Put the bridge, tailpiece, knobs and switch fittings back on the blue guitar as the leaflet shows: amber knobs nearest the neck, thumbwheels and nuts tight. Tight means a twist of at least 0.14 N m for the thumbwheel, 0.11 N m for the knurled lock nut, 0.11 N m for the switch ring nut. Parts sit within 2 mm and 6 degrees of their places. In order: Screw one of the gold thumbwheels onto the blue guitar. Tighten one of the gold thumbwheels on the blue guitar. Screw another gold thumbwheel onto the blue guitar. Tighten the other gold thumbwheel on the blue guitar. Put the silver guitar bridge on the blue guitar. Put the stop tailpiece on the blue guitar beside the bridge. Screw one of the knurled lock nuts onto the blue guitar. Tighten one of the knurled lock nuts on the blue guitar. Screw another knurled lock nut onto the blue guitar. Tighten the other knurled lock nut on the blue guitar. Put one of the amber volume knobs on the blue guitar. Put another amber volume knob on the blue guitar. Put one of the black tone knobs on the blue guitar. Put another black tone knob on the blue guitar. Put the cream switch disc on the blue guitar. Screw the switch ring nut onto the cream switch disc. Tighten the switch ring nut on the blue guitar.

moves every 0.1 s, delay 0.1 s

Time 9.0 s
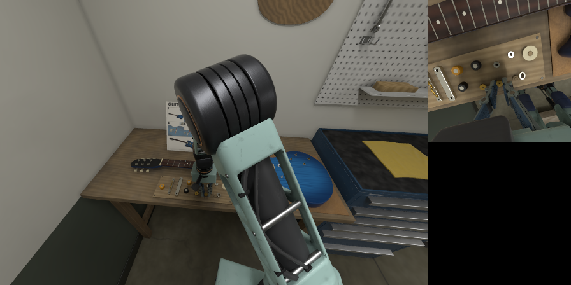C542 R490661343499600500600501490016e503522290 E515542

R501485500
R501478499
R500475499500501500500
R501475499500502499500
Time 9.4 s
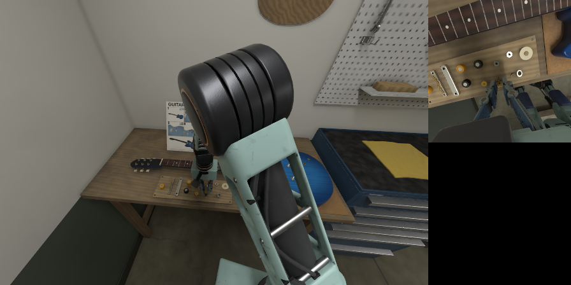C542 R490654343499600500600501490016e505517285 E515542

R504475502500503499500
R508474504500505500500
R516478507500507500500
R524483510499507500500
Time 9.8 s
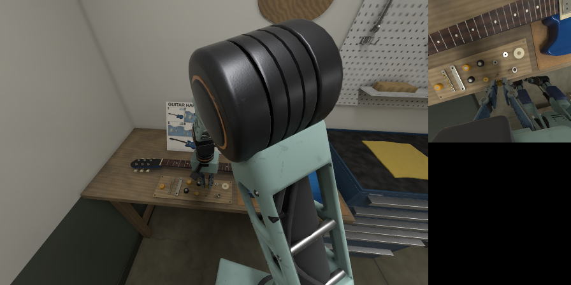C542 R493643344499600501599501484016e510513280 E515542

R529489513499507500500
R531493515500508500500
R535496515500508499500
R538497514500508499500
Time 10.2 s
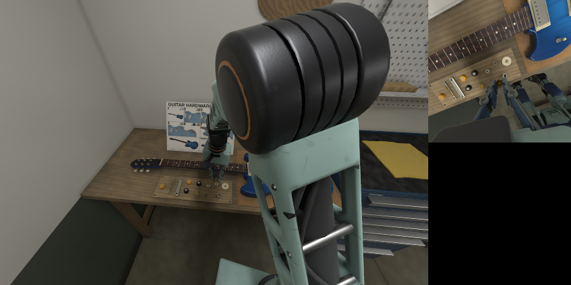C542 R506638349499600500596501473016e515513282 E515542

R540499514501509500500
R542499515501510500500e506503510
R542499515500510499500
R543500516500510499500
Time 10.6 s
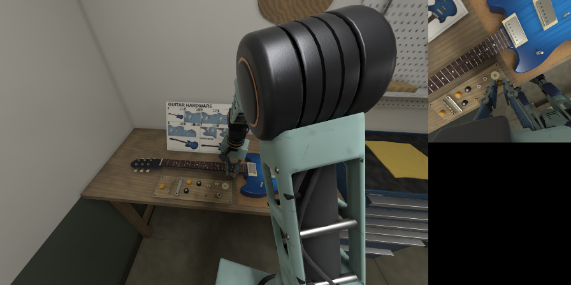C542 R524637356499600501591501460016e518514287 E515542

R543500518501509499500
R542499517500509500500
R541500516500510500500
R540501514501509499500
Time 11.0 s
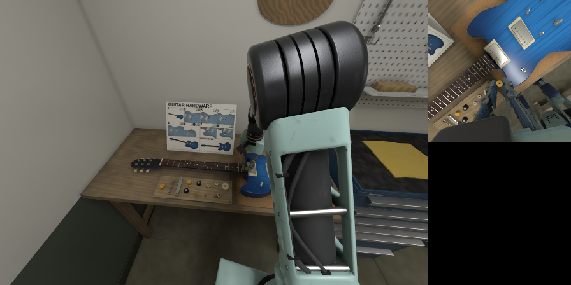C542 R542637363499600501585501447016e523517295 E515542

R540500514501509499500
R540499515501509500500
R538500514500508500500
R536501513500508499500
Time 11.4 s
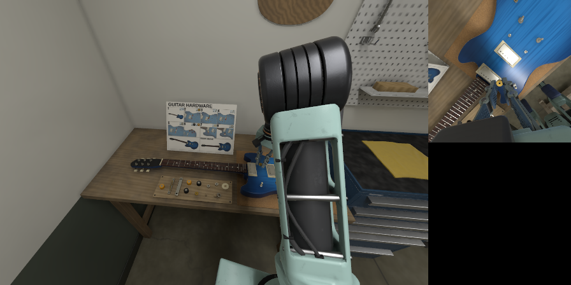C542 R560637369500600501577501436016e529521302 E515542

R534502513501508499500
R532503513501507500500
R530501511500506500500
R528501511500506500500e510513514
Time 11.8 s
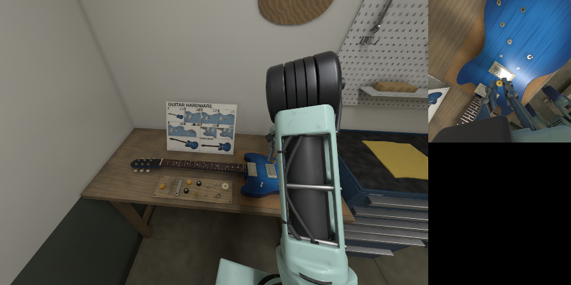C542 R575638374500600501569501427016e535527309 E515542

R526503510501506499500
R522507510501505499500
R515513507
R508518504
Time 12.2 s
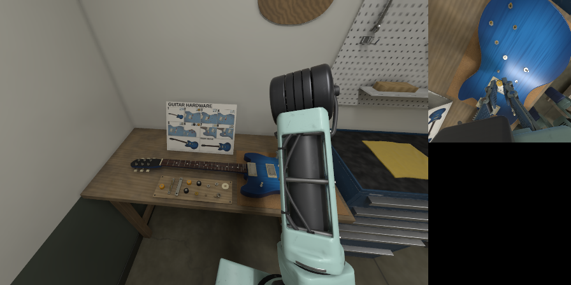C542 R585640379500600501563501422016e539533315 E515542

R503513502
hold
hold
hold
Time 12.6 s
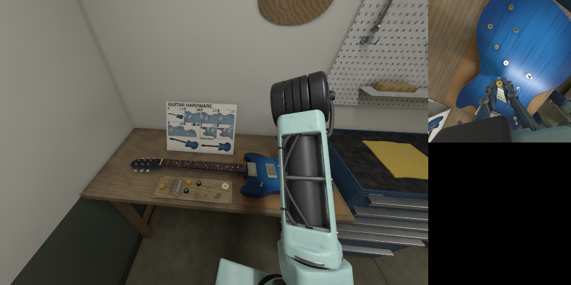C542 R587645379501600501563501422016e540534316 E515542

hold
R499502500
R498505500
R498508501499500501500
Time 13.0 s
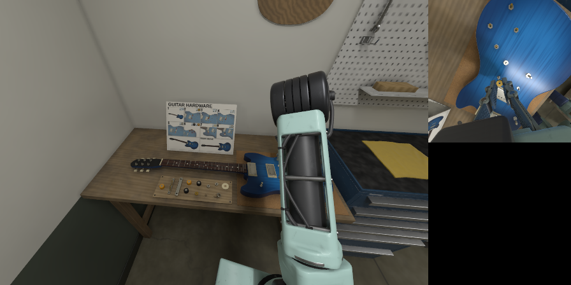C542 R586645379501600501563501422016e540534317 E515542

R499509501
R500508501
R500507501
R500507501
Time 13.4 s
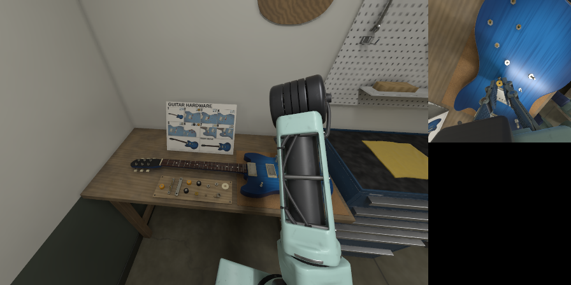C542 R586649380500600500563500422016e540536318 E515542

R500506501
R500503500
hold
hold
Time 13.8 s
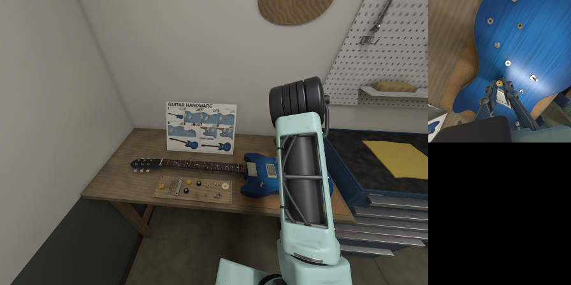C542 R586651380500600501563501422016e541537319 E515542

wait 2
R501501501
hold
R501501500
R501500500
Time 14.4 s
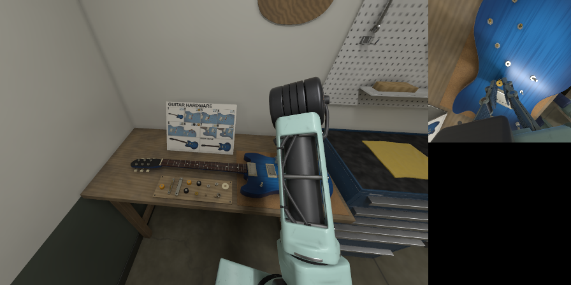C542 R586651380500600500563500422016e541538319 E515542

hold
hold
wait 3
R500501500
hold
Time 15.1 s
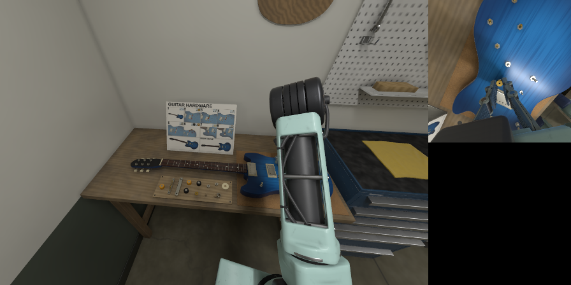C542 R586651380500600501563500422016e541538319 E515542

R500502500
hold
R500501501
R500501501
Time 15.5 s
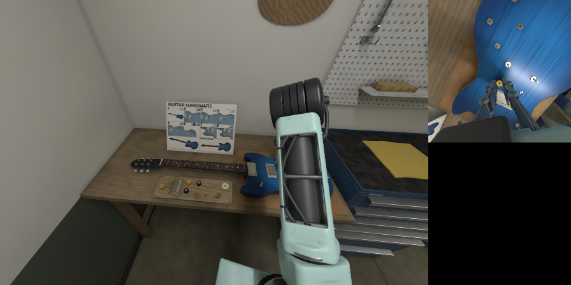C542 R586652380500600500563500422016e541538319 E515542

hold
R500502500
hold
hold
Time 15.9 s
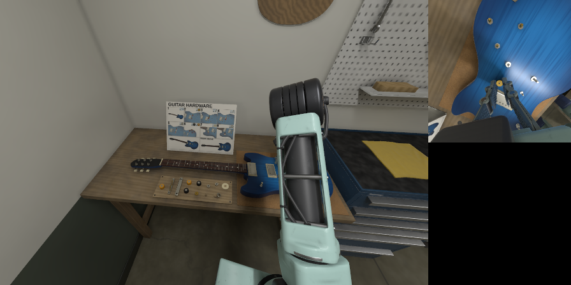C542 R586652380500600501563500422016e541538320 E515542

R500501500
hold
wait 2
R500501500
R500501501
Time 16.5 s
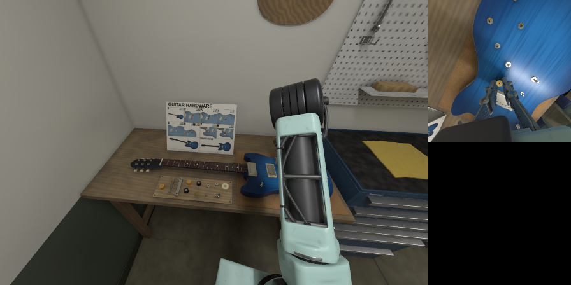C542 R586653380500600501563500422016e541538320 E515542

R500501501
R500501501
hold
R500502501
R500500500
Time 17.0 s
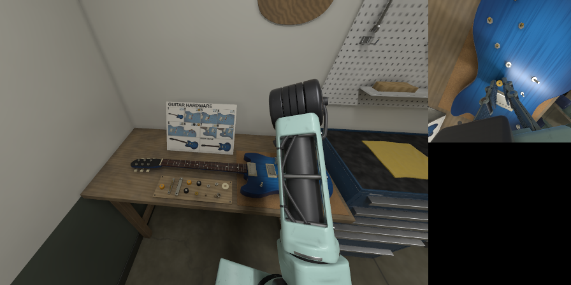C542 R586653380500600500563500422016e541539320 E515542

hold
hold
R500500501
hold
hold
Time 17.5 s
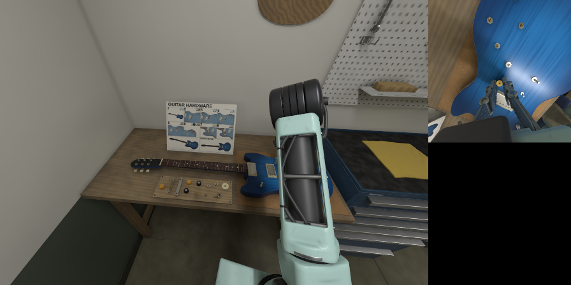C542 R586653380500600500563500422016e541539320 E515542

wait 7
R499500501500503500500
R499500501500509500500
R499500501500513500500
R500500501501515500500
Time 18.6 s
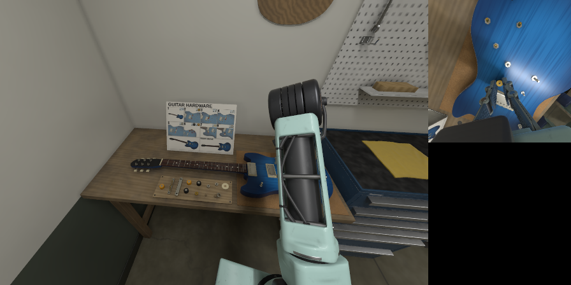C542 R586653380500600500556500417016e540539320 E515542

R500500501501516500500
R500500501500516500500
R499500501500515500500
R499500501500515500500
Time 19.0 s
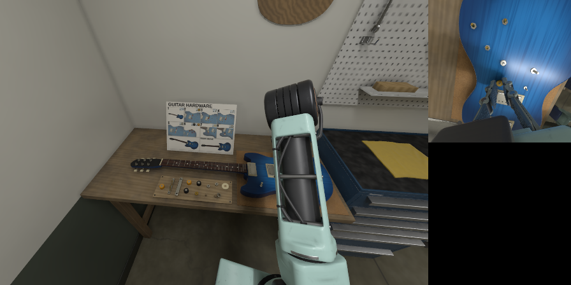C542 R586653381500600500535500407016e539540321 E515542

R499500501500516500500
R500500501500516500500
R500500501500516500500
R500500501500515500500
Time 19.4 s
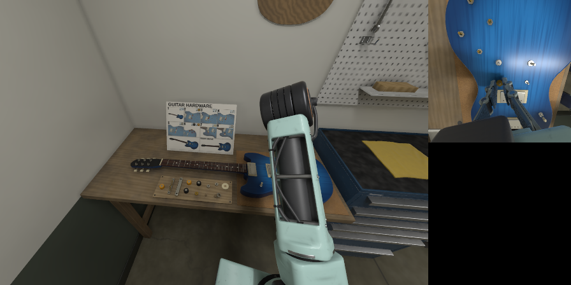C542 R586653381500600500513500401016e537541322 E515542

R499500501501515500500
R499500500501516500500
R500500501500516500500
R500501501500515500500
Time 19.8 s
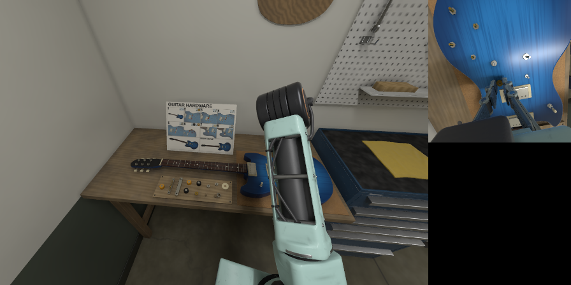C542 R586653381500600501489501401016e536542322 E515542

R500501501500515500500
R500500500500515500500
R500500500500513500500
R500500500500507500500
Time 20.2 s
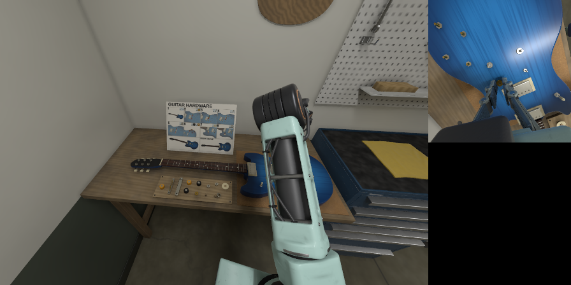C542 R586653381500600500468500405016e534543323 E515542

R500500500500502500500
hold
hold
R500500500500506500500
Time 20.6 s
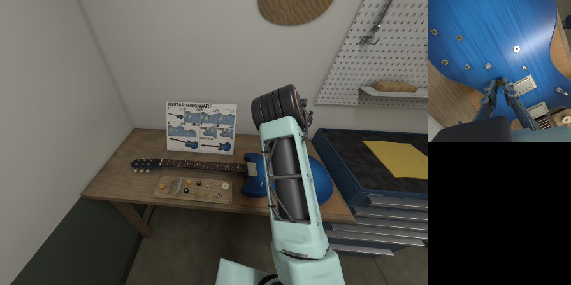C542 R587653381500600500464500407016e534543323 E515542

R500500501500521500500
R500500501500533500500
R500500500500538500500
R500500500500538499500
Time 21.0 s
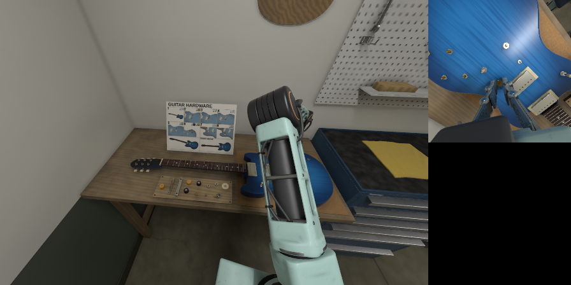C542 R587653381500600500429500430016e532545324 E515542

R500501500499539499500
R500501500499538500500
R500500501500539500500
R500500500500538500500
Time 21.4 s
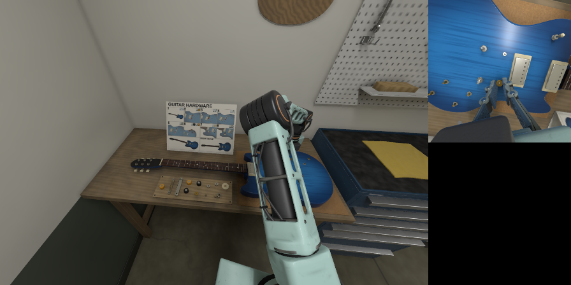C542 R587653381500600499402500482016e528548325 E515542

R500500500500537500500
R500500500500538500500
R500500500500539499500
R500500500499532499500
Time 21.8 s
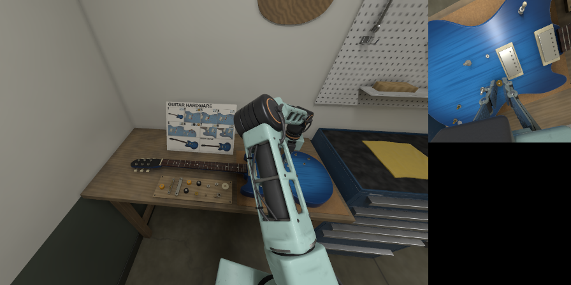C542 R587653381500600499407500538016e525551327 E515542

R500500500500518500500
hold
hold
R500500500500500500515
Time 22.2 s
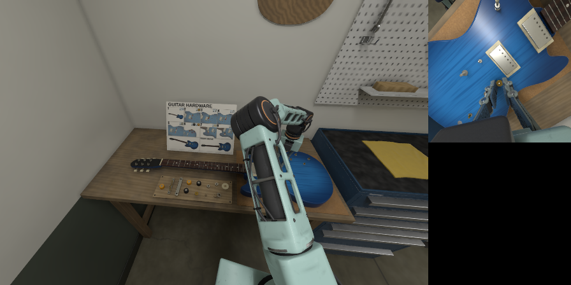C542 R587653381500600499415500552016e525552327 E515542

R500500500500500500510
hold
hold
hold
R500500500500491500500
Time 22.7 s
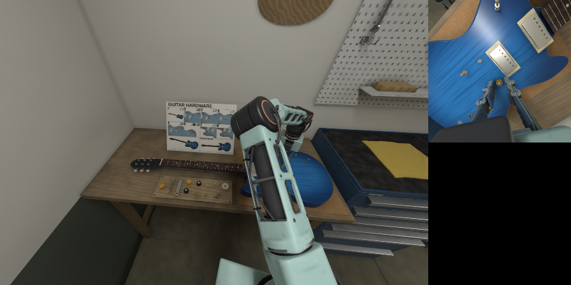C542 R587653381500600499415500552026e525552327 E515542

R500500500500468500500
R500500500500449500500
R500500500501442500500
R500500499500441500500
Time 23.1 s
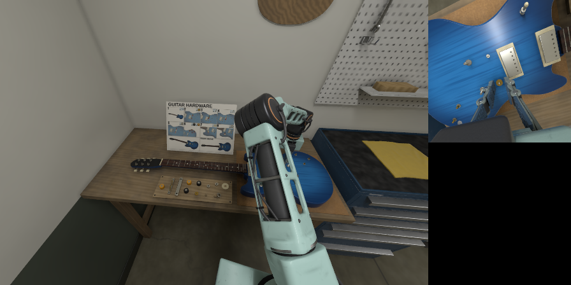C542 R587653381500600499400500501026e529547325 E515542

R500499499500440500500
R501499501500441501500
R501500500500441501500
R500500500501440501500
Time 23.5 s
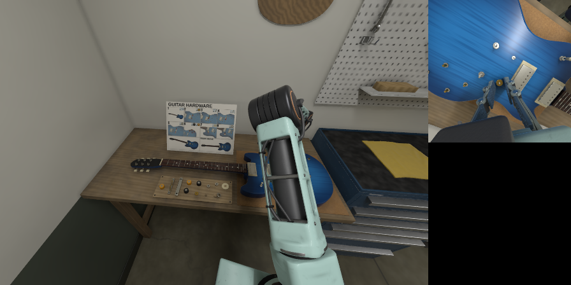C542 R587653381500600500437500422026e536542322 E515542

R499500500501441500500
R499500500500441500500
R499500500500441500500
R501500499500440501500
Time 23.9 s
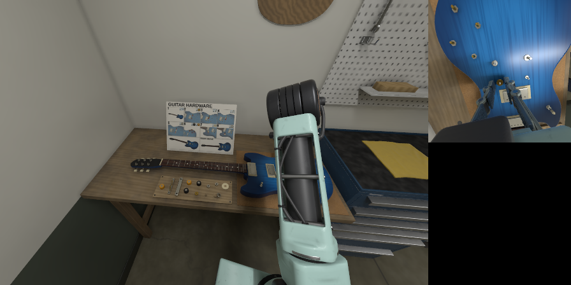C542 R586653381500600500522500403026e543538319 E515542

R501500499500441501500
R500500500500450500500
R499500501500473500500
hold
